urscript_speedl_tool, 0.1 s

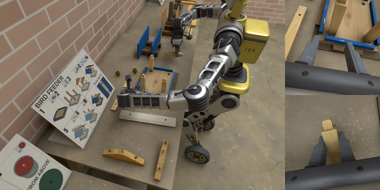R 242 726 1091, 8 98 -17, -39 -13 -91, 23. L -28 680 687, 24 53 82, 96 0 -28, 48. Base. Camera 794, 0 72 69, 100 0 0

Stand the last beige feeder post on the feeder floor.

speedl(in_tool([0.020, 0.098, -0.036, -0.50, 0.50, 0.52]), a=5) # right
rq_move(254) # right
speedl(in_tool([0.000, 0.000, 0.000, 0.00, 0.00, 0.00]), a=5) # left
rq_move(143) # left
set_base([0.000, 0.000, 0.00])
